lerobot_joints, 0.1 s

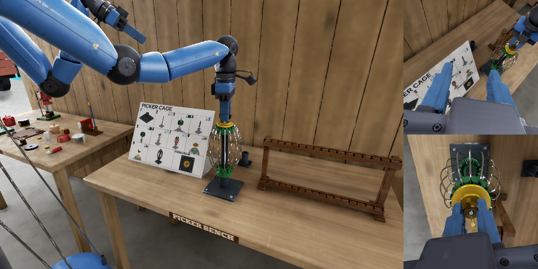R joints 8 43 58 0 -101 -132, 667 -298 1056, 0 0 -100, 83 56 0, 20. L joints -24 22 136 4 -106 -2, 529 3 1315, 69 -38 -61, -47 -88 0, 49. Torso joints 831. Base. Camera 149 -827 1309, 56 72 -40, 78 -62 -3
{"right_j1.pos": 8.0, "right_j2.pos": 42.9, "right_j3.pos": 58.3, "right_j4.pos": -0.1, "right_j5.pos": -101.0, "right_j6.pos": -132.2, "right_grip.pos": 21, "left_j1.pos": -23.7, "left_j2.pos": 21.7, "left_j3.pos": 136.4, "left_j4.pos": 3.8, "left_j5.pos": -106.0, "left_j6.pos": -1.5, "left_grip.pos": 52, "t1.pos": 830.9, "forward.pos": 0.0, "left.pos": 0.0, "turn_left.pos": 0.0}

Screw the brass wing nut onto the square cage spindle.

{"right_j1.pos": 8.0, "right_j2.pos": 42.9, "right_j3.pos": 58.0, "right_j4.pos": 0.1, "right_j5.pos": -100.7, "right_j6.pos": -106.7, "right_grip.pos": 16, "left_j1.pos": -23.7, "left_j2.pos": 21.7, "left_j3.pos": 136.3, "left_j4.pos": 3.9, "left_j5.pos": -106.0, "left_j6.pos": -1.5, "left_grip.pos": 52, "t1.pos": 830.8, "forward.pos": 0.0, "left.pos": 0.1, "turn_left.pos": 0.0}
